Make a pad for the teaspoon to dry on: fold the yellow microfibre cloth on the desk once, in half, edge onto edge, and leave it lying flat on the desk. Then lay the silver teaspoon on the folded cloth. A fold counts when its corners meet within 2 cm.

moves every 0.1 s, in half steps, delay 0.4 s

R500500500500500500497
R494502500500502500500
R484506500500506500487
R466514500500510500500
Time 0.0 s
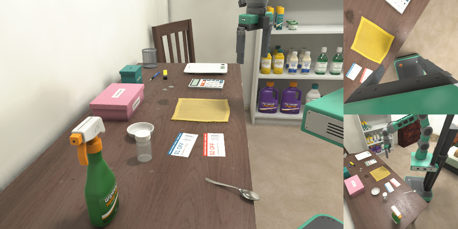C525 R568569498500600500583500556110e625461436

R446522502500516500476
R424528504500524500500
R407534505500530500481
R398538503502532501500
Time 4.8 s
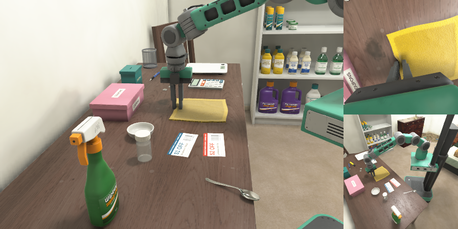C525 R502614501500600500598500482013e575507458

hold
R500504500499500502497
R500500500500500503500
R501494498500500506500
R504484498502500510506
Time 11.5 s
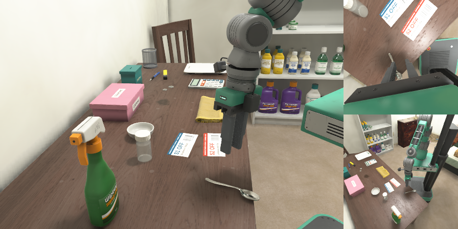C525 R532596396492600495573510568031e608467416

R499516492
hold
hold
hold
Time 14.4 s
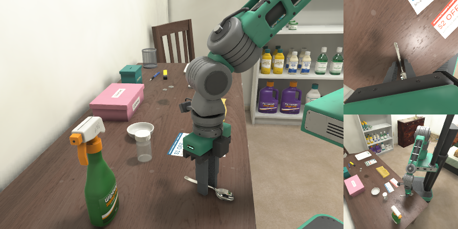C525 R517614384500600500569500572020e584485406

hold
R500500500500500500497
hold
R500500500500500500497
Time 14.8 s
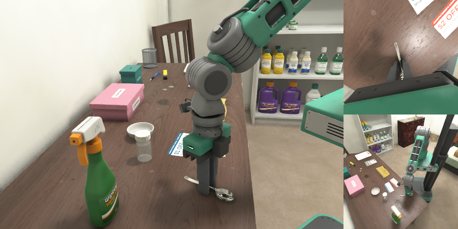C525 R517614384500600500569500572014e584485405

hold
R502498501
R502490501500500500505
R500480500
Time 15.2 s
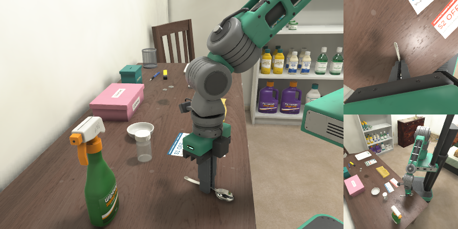C525 R517614384500600500569500572006e584486405

R500464500
R500454500
R500458500
R500470500
R500486500
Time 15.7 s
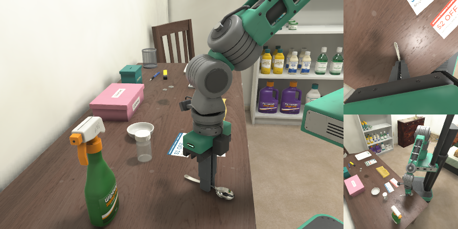C525 R517613384500600500569500572005e585485406

hold
hold
hold
R501492508500502500500
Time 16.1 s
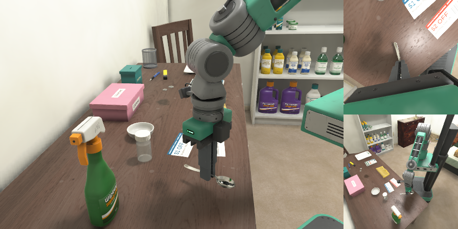C525 R517605384500600500569500572005e588481407

R504484519500506500500
R506476542500510500500
R510474563500514500500
R513474587500520500500
R517480604500528500500
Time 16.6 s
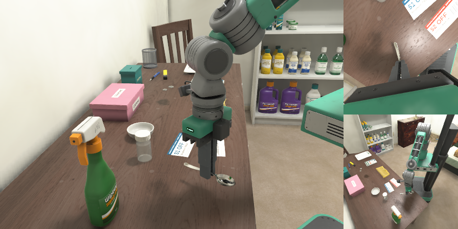C525 R517604385500600500569500572005e588481407

R516488611501530498500
R518494612501528498500
R516498611501526498500
R518498612500526500500
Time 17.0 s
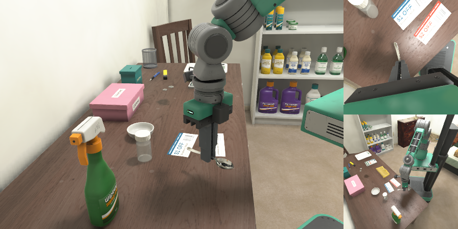C525 R518599396500600500576500565005e592476413

R517500614502528501500
R516500611503526500500
R518500612501526498500
R517500614501526498500
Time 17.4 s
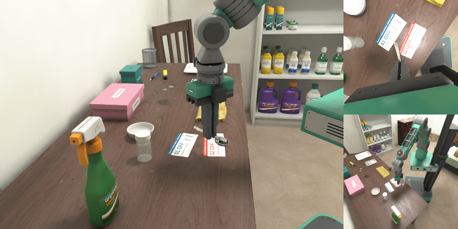C525 R522597419500600499587500549005e596473421

R517500614500526500500
R515500612502526501500
R516500611503526500500
R518500612503528500500
